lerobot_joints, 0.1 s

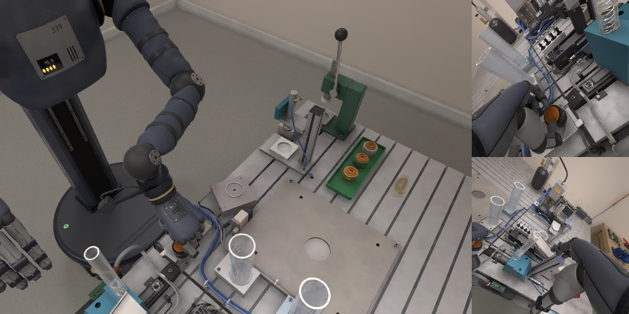R joints 74 57 -39 110 66 -101 38, 535 -305 295, 0 0 -100, 100 0 0, 96, tips 15 -12 123, 21 106 124, 4 106 125, -13 107 122, -28 104 102. L joints 57 -1 -65 75 19 -82 58, 602 -94 26, 0 0 -100, -100 9 0, 15, tips 17 -25 107, 17 -67 108, 7 -43 75, -10 -40 66, -22 -40 59. Torso joints 630. Camera 902 -278 722, -41 51 -76, 78 63 1
{"right_j1.pos": 73.6, "right_j2.pos": 56.7, "right_j3.pos": -39.2, "right_j4.pos": 109.6, "right_j5.pos": 65.9, "right_j6.pos": -100.6, "right_j7.pos": 38.1, "right_grip.pos": 100, "right_thumb_x.pos": 15.0, "right_thumb_y.pos": -12.0, "right_thumb_z.pos": 123.1, "right_index_x.pos": 21.1, "right_index_y.pos": 105.6, "right_index_z.pos": 124.2, "right_middle_x.pos": 4.0, "right_middle_y.pos": 106.3, "right_middle_z.pos": 125.3, "right_ring_x.pos": -12.5, "right_ring_y.pos": 106.7, "right_ring_z.pos": 121.6, "right_little_x.pos": -28.2, "right_little_y.pos": 104.4, "right_little_z.pos": 102.2, "left_j1.pos": 57.0, "left_j2.pos": -1.3, "left_j3.pos": -64.6, "left_j4.pos": 74.9, "left_j5.pos": 18.9, "left_j6.pos": -82.3, "left_j7.pos": 57.7, "left_grip.pos": 16, "left_thumb_x.pos": 17.2, "left_thumb_y.pos": -24.8, "left_thumb_z.pos": 106.7, "left_index_x.pos": 17.2, "left_index_y.pos": -66.6, "left_index_z.pos": 108.0, "left_middle_x.pos": 6.5, "left_middle_y.pos": -43.5, "left_middle_z.pos": 74.7, "left_ring_x.pos": -9.8, "left_ring_y.pos": -39.9, "left_ring_z.pos": 66.0, "left_little_x.pos": -21.8, "left_little_y.pos": -39.6, "left_little_z.pos": 59.1, "t1.pos": 630.4}

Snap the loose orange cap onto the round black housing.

{"right_j1.pos": 73.6, "right_j2.pos": 56.7, "right_j3.pos": -39.2, "right_j4.pos": 109.6, "right_j5.pos": 65.9, "right_j6.pos": -100.6, "right_j7.pos": 38.1, "right_grip.pos": 100, "right_thumb_x.pos": 14.9, "right_thumb_y.pos": -11.9, "right_thumb_z.pos": 123.1, "right_index_x.pos": 21.1, "right_index_y.pos": 105.6, "right_index_z.pos": 124.3, "right_middle_x.pos": 3.9, "right_middle_y.pos": 106.2, "right_middle_z.pos": 125.3, "right_ring_x.pos": -12.6, "right_ring_y.pos": 106.7, "right_ring_z.pos": 121.6, "right_little_x.pos": -28.2, "right_little_y.pos": 104.3, "right_little_z.pos": 102.2, "left_j1.pos": 56.9, "left_j2.pos": -1.4, "left_j3.pos": -64.6, "left_j4.pos": 74.8, "left_j5.pos": 18.9, "left_j6.pos": -82.3, "left_j7.pos": 57.7, "left_grip.pos": 14, "left_thumb_x.pos": 17.2, "left_thumb_y.pos": -26.8, "left_thumb_z.pos": 105.2, "left_index_x.pos": 18.2, "left_index_y.pos": -64.7, "left_index_z.pos": 106.4, "left_middle_x.pos": 6.6, "left_middle_y.pos": -43.5, "left_middle_z.pos": 72.1, "left_ring_x.pos": -9.8, "left_ring_y.pos": -39.9, "left_ring_z.pos": 64.0, "left_little_x.pos": -21.3, "left_little_y.pos": -39.6, "left_little_z.pos": 58.4, "t1.pos": 630.3}
